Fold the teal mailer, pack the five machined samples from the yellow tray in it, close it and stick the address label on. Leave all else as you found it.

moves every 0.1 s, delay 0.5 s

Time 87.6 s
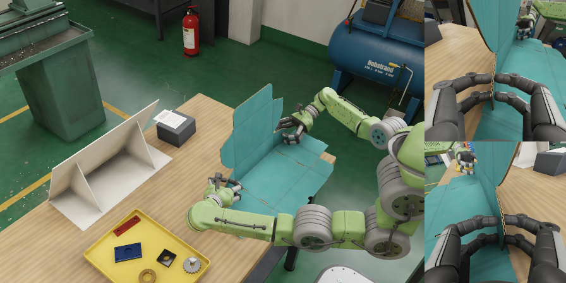C542 R570746526426542447446510584003t518498623i518517627m482518627r482499629e653708490 L515743463536542583593492464003t518506629i518487625m482488631r482506630e568704392

Ri500499501m500500501 Lt500502500m500499500
Ri500497500m500498500 Lt500501499i500503501
Ri500496500m500497500r500499500 Li500504500
Ri500496500m500496500 Li500504500
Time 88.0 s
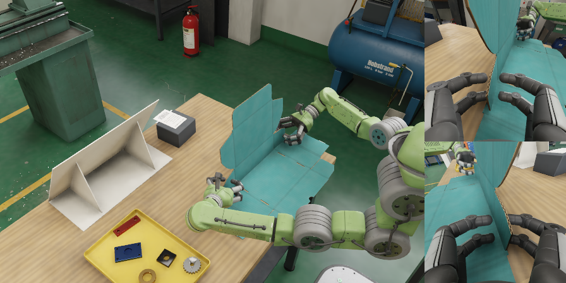C542 R570746526426542447446510584028t518483629i518526629m482528629r482484630e653708490 L515743463536542583593492464028t518519631i518475628m482480631r482518631e568704392

R506496504m500495500 L498496493i500503500
R515491510 L494492483
R522488514m500497500 L491488476
R523487515 L490487474
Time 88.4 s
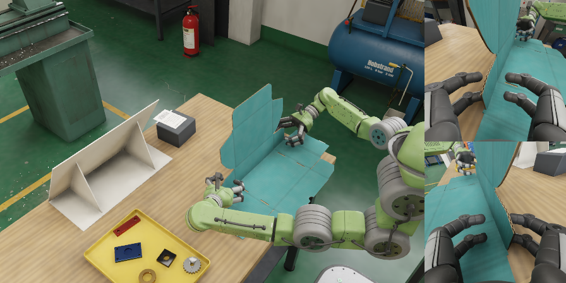C542 R570746526426542447446510584033t518477631i518526630m482529630r482478631e653708490 L515743463536542583593492463033t518523631i518473631m482477631r482523631e568704392

R517490511 L492490481
R509495506 L496495491
hold
hold
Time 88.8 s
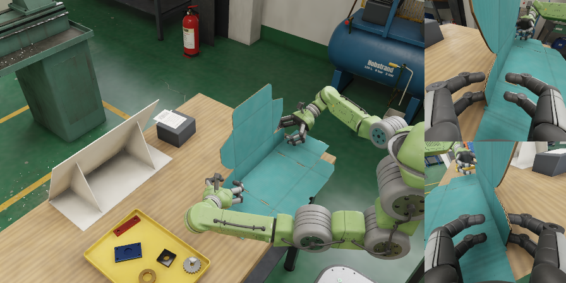C542 R574743529426542447446510584030t518477631i518523630m482524630r482477631e654706492 L514741459536542583593492464030t518523631i518477631m482477631r482523631e567703390

R500499499
hold
hold
hold
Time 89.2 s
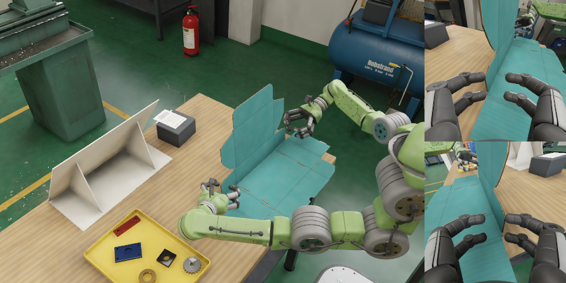C542 R579741532426542447446510584030t518477631i518523631m482523630r482477631e655705494 L511738453536542583593492464030t518523631i518477631m482477631r482523631e565701388

hold
R491502495499498502500t500502500i500497500m500497501r500503500 L503504511502504500500t500497500i500503500m500503500r500497500
R481504491499496505500t500501499i500497499m500497499r500504498 L504510522504508499500t500498499i500504499m500504498r500496499
R474506489498495506500t500506497i500489496m500490496r500511495 L505515529505510499500t500494497i500511495m500511495r500489495
R475508488498495505500t500500499i500499500m500498500r500501500 L505515528505509499500t500501500i500501500m500502500r500499500
R483508489t500502500i500498502m500496500r500503500 L506511519504505499500t500496499i500506498m500505501r500494498
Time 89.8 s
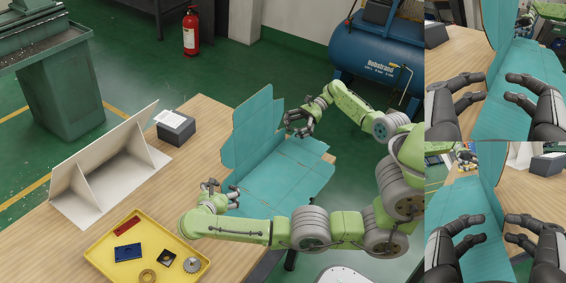C542 R579741532426542447446510584030t518477631i518523630m482523630r482477631e655705494 L511738453536542583593492463030t518523631i518477631m482477631r482523631e565701388

R494500496500499502500t500499502i500504503m500503502r500496503 Lt500501501i500495503m500495503r500504502
L503500499t500501501i500495503
L502499498500500501500
Lt500501501r500502501
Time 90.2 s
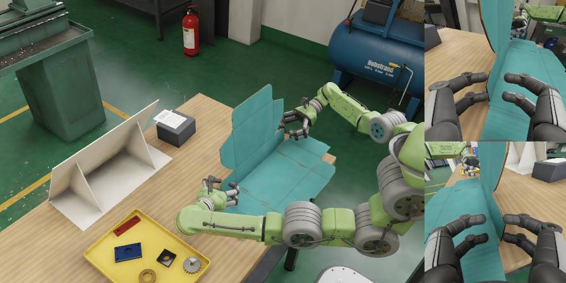C542 R572742529427536442441508580019t518481629i518516627m482517628r482484628e651706497 L512742462546537581588493453019t518519629i518484628m482485627r482516628e557701394

Li500499500
Li500501499
L501499500
R501500500 Li500501500
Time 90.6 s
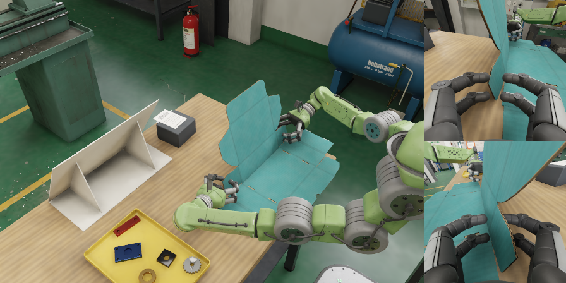C542 R568743527427534441439507579023t518480631i518519631m482519630r482481631e650706497 L513744465548534581587494451023t518520630i518480630m482481630r482518630e557701395

hold
hold
R501499500
hold
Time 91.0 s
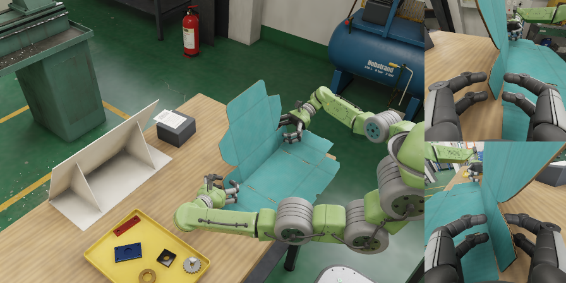C542 R568743527427534441439507579023t518480631i518520631m482519630r482481631e650706497 L513744465548535580587494450025t518520631i518479631m482480630r482519630e556701395

hold
Rt500507500i500495500m500496501r500505500 Lt500495500i500505500m500505500r500495500
hold
Ri500495500m500495500r500505500 Lt500496500i500505500m500505500r500495500
Rt500503500i500495500m500494500r500505500 Lt500497500i500505500m500505500r500495500
Rt500502500i500495500m500495500r500505500 Lt500497500i500505500m500505500r500495500
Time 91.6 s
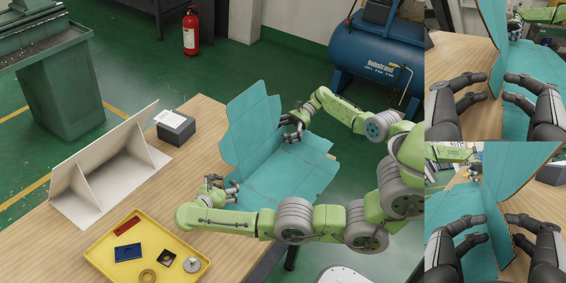C542 R568743528427534441439507579023t518480631i518520631m482519630r482481631e650706497 L513744465548535580587494450024t518520631i518480631m482480630r482519630e557701395

Rt500502500i500495500m500495500r500505500 Lt500497500i500501500m500505500r500495500
Rt500503500i500500499m500494500r500500499 Lt500496500i500499500m500505500r500495500
Rt500504500m500495500 Lt500496500i500498500m500505500r500495500
Rt500504499m500495499r500499499 Lt500496500m500505500r500495500
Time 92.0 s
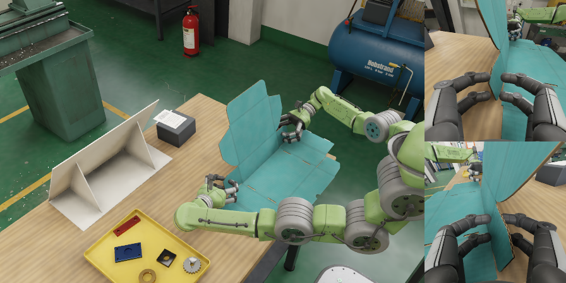C542 R568743528427534441439507579011t518487631i518514631m482514631r482486631e650706497 L513744465548535580587494450013t518515631i518486631m482486630r482514630e557701395

Rt500504500m500496499 Lt500496500m500504500r500496500
Rt500501499i500497499m500497498r500503499 Lt500495500m500500499r500500499
Rt500503497i500492496m500492495r500509496 Lt500500499i500502499m500503498r500497498
Rt500506495i500487493m500488492r500514492 Lt500499497i500507496m500508495r500493495
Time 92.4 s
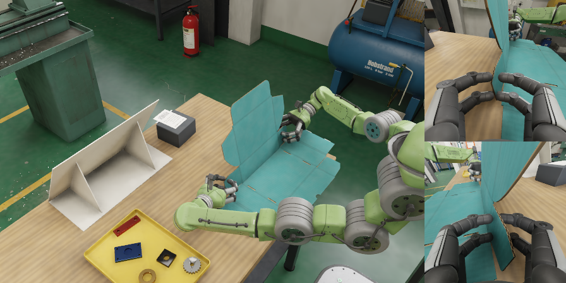C542 R568743528427534441439507579006t518491631i518512630m482508631r482488631e650706497 L513744465548535580587494450007t518510631i518487631m482492630r482508631e557701395

Rt500507495i500487493m500487491r500515491 Lt500496496i500511494m500512493r500488493
Ri500490494m500488492 Lt500493495i500513493m500515490r500485490
Ri500491495m500489493 Li500510494m500515490
hold
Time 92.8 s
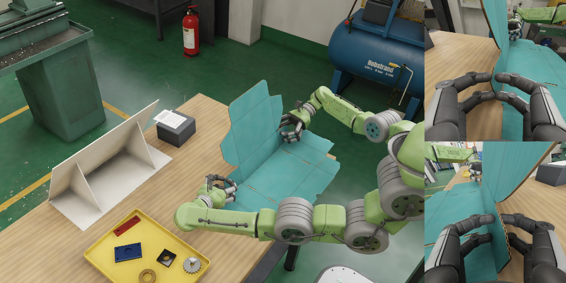C542 R568743528427534441439507579002t518493630i518511630m482505630r482488630e650706497 L513744465548535580587494450003t518506631i518487631m482492631r482507631e557701395

hold
Rt500504498i500496498m500494497r500507496 L500500498t500497498i500505497m500508495r500492495
R502500501t500499500i500499500m500499500r500501500 L500500497t500501500i500501500m500501500r500499500
Ri500501500m500501500r500499500 L500501496i500499500m500499500r500501500
R503501502500500499500t500498500i500502500m500502500r500498500 L500501496t500502500i500498500m500498500r500502500
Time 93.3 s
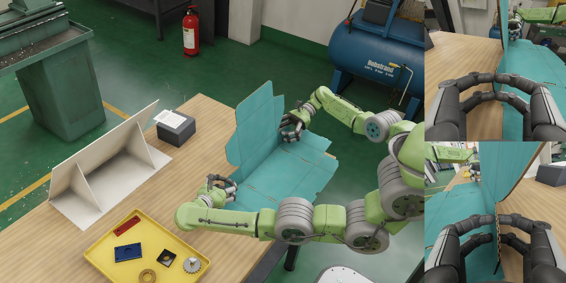C542 R568743527427534441439507579000t518493630i518508628m482504629r482489630e650706497 L513744465548534580587494450000t518505629i518491629m482493631r482507631e556701395

R506500504499498499500t500498499i500503499m500502499r500498499 L501500497t500503500i500497500m500497500r500503500
R508499506498496498500t500497500i500503500m500503500r500497500 L502499498t500504500i500496500m500495500r500505500
R509498508498495497500t500491501i500509501m500512500r500492500 L503499498t500510502i500490501m500490500r500510500
R509499509498495497500t500486502i500514502m500517501r500487501 L503499498t500515503i500485502m500486500r500514500
R506499506t500484500i500517501m500519500r500484500 Lt500517502i500483502m500484500r500516500
Ri500511501m500513500r500490500 Lt500512500i500489501m500488499
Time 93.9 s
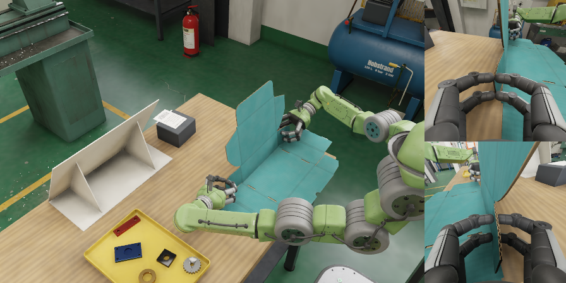C542 R569744528428534440439508579003t518491630i518510629m482506630r482487630e649705498 L513745464548535580587494451001t518507629i518489629m482492631r482508631e556701395

Rr500496499 Li500496500
R501499498500500500500t500498500
R501499499t500499501e499502502 L502499501500501499500m500499500
R500500502499498500500 L509500512499506496500
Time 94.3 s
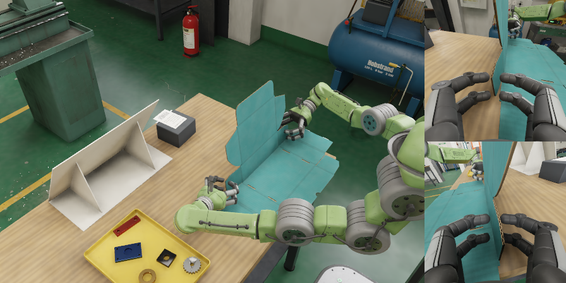C542 R572743532433535435434512574026t518479631i518521630m482519630r482478631e648702505 L514745463548535580587494451026t518520631i518478630m482480631r482520631e557702394

R499501504498497499500r500500501 L516501522498510494500
L513500518498508496500
Re497504503 L506500507e498508505
L502499499e501510500
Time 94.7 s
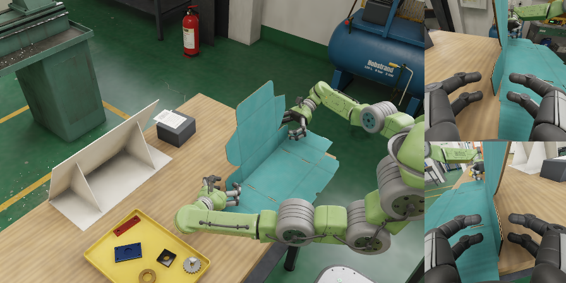C542 R572743532433535434434513574042t518471630i518529631m482529630r482471630e648702505 L514745463548535580587494450042t518529631i518471631m482471630r482528631e557702394

L502499497500500500500e500505500
R501499499 Le498500501
hold
Rt500504499i500497500m500498500r500503500 Lt500497500i500503500m500503500r500497500
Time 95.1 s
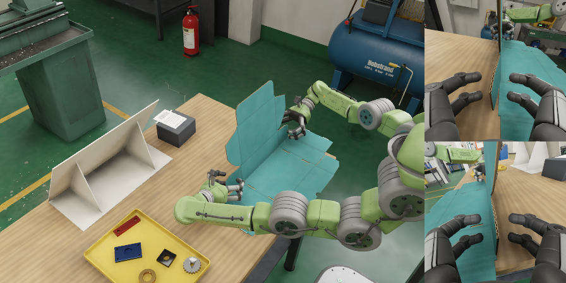C542 R572744533435534432432515572042t518471631i518529631m482529630r482471631e646701508 L518745470558533574581488442042t518529631i518471631m482471631r482529631e553700399

Rt500506499i500495500m500495500r500505500 Lt500494500i500505500m500505500r500495500
Ri500495500r500505500 Li500505500m500505500r500495500
Rt500503500i500495500m500495500r500505500 Li500505500m500505500r500495500
Ri500495500m500495500r500505500 Li500505500m500505500r500495500
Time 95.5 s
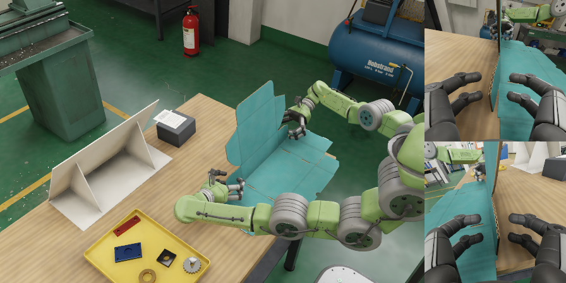C542 R572744533435534432432515572042t518471631i518529631m482529630r482471631e646702508 L519745470558533574581488442042t518529631i518471631m482471631r482529631e554702399

Rt500502500i500495500m500495500r500505500 Lt500499500i500505500m500505500r500495500
Rt500502500i500495500m500495500r500505500 Lt500498500i500505500m500505500r500495500
Rt500503500i500495500m500495500r500505500 Lt500497500i500505500m500505500r500495500
Rt500504500i500495500m500495500r500505500 Lt500496500i500505500m500505500r500495500
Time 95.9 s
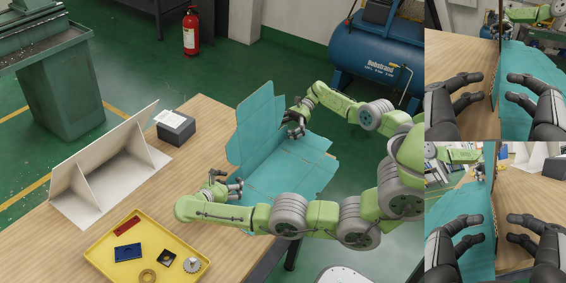C542 R572744533435534432432515572032t518476630i518524631m482525630r482476631e646702508 L518745470558533574581488442032t518524631i518475631m482475630r482524631e554702399

Rt500504500i500495500m500495500r500505500 Lt500496500i500505500m500505500r500495500
Rt500504500i500495500m500495500r500505500 Lt500496500i500505500m500505500r500494500
Rt500504500i500495500m500495500r500505500 Lt500496500i500505500m500505500r500494500
Rt500504500i500495500m500495500r500505500 Lt500496500i500505500m500505500r500494500
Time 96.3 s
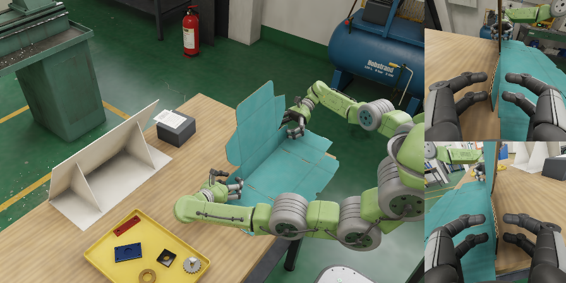C542 R572744533435534432432515572024t518478630i518518631m482519630r482482631e646702508 L518745470558533574581488442024t518522631i518481631m482481630r482518631e554702399

Rt500504500i500495500m500495500r500505500 Lt500496500i500505500m500505500r500494500
Rt500504500i500495500m500495500r500505500 Lt500495500i500505500m500505500r500495500
Rt500505500i500495500m500495500r500502500 Lt500495500i500501500m500501500r500499499
Rt500505500i500501500m500501500r500500499 Lt500495500m500500499
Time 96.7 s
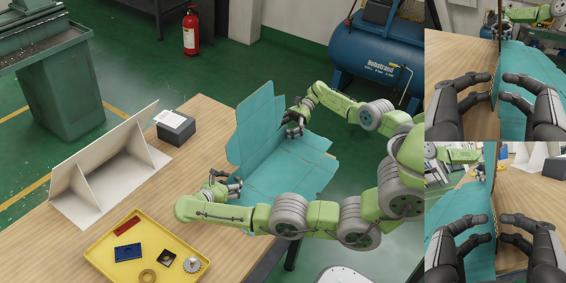C542 R572744533435534432432515572013t518483631i518513631m482513630r482487631e646702508 L518745470558533574581488442014t518517631i518487631m482487630r482512631e554702399

Rt500505500m500501500 Lt500495499i500499499
Rt500503498i500493496m500493496r500508496 Lt500499499i500504498m500504498r500496498
Rt500505495i500485491m500486492r500514492 Lt500496496i500511493m500511494r500489494
Rt500508493i500480487m500482488r500517489 Lt500493494i500517489m500516490r500484490
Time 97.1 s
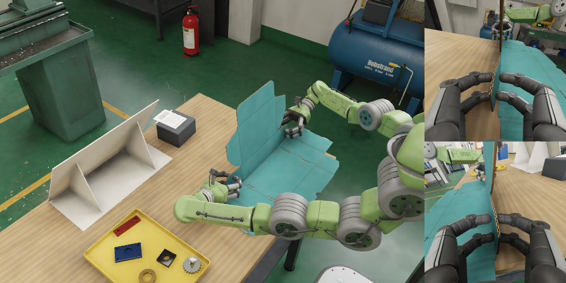C542 R572744533435534432432515572003t518488631i518507631m482508631r482492632e646701508 L518745470558533574581488442003t518511631i518492631m482491631r482508632e554702399

Ri500483488m500484489 Lt500491493i500517489m500516489r500482488
Ri500484489m500485490 Lt500491494i500515491m500515491
Rr500518489
hold
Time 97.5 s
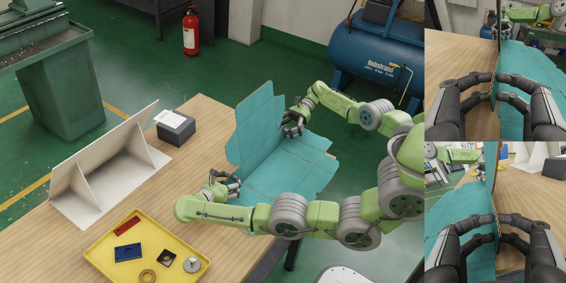C542 R572744533435534432432515572000t518492631i518508631m482508631r482492631e646701508 L518745470558533574581488442000t518508630i518491631m482491630r482508631e554702399

Lm500514491
hold
R500500500 L500500499500498500500
R497500500502506502500 L498500499500490503500
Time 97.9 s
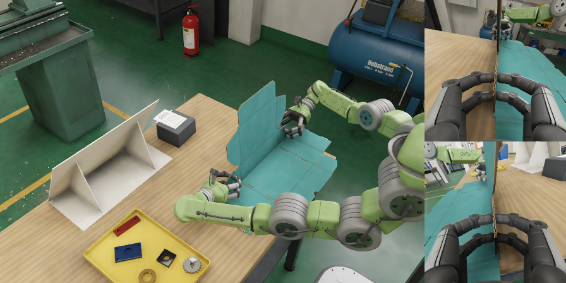C542 R572744533435534432432515572000t518492630i518506630m482506630r482492631e646701508 L519745470559533574580488442000t518508630i518494630m482493630r482508631e554702399

R493499501504513503500 L495498498500481505500
R493498499503515502500 L495498498500480503500
R492497498501514500500 L495499499500483501500
R490498498499514500500 L493499502500485499500
R489499496498515500500 L495500504501485498500
R489498493497516501500 L498500506502484498500
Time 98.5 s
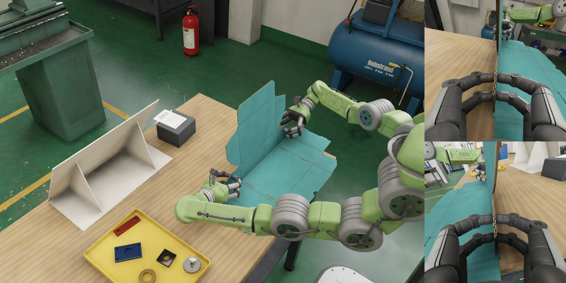C542 R571744533431534436436513576000t518492630i518506630m482506630r482492631e648704503 L517745470551535579585489449000t518508630i518493630m482493630r482508631e561706396

R488498491497517502500 L501501507502483498500
R486499489497517504500t500509493i500484490m500486492r500518488 L503501509503483497500
R484501487497518504500 L505501511504483497500
R484501484497518505500 L508502513505483498500
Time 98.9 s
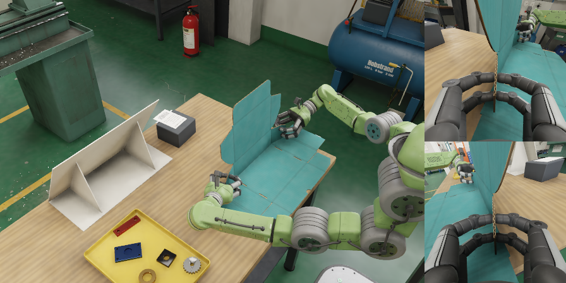C542 R567743533420535451452512587000t518492630i518506630m482506630r482492631e652709493 L514744470531536588595490471000t518508630i518494630m482493630r482507631e571711392

R486500482497517506500 L512502513506483498500t501490492m500514493
R489500481497517506500 L515501513506483498500
R490500482497517505500 L516501513505483498500
R490501484497515505500t500512490i500484491m500486494r500521485 L514500514504485498500t500488490i500516492m500513494r500480485
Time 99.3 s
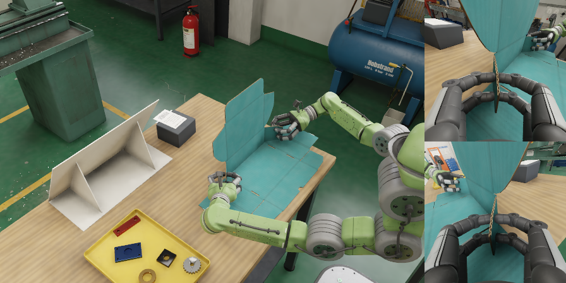C542 R562743531410532471474514595000t518491631i518506630m482507629r482492631e657714480 L513744472510532594599487494000t518508631i518493630m482493629r482508631e583715390

R490500486498513504500 L512500513504487499500
R493500491499507503500t500513489i500484493m500487495r500522483 L508501509503493500500
R496500494 L506501505t499487489i500515495m500512496r500478483
R497500496500499501500
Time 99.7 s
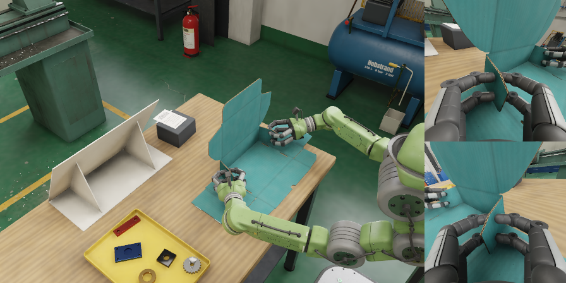C542 R557743526404526494498517599002t519489632i518507630m482507629r482490633e664716466 L515744476487526596597484518002t519510632i518492629m482492629r482510633e598718386

Ri500485494m500488496r500523481
R498499496 Li500514496m500512498r500478482
Rt500511491i500488496m500491497r500518486 L503500502t500489492i500511498m500509499r500482487
R500499498t500504497i500495499m500496499r500507496 L500500500t500496497i500504499m500504499r500493496
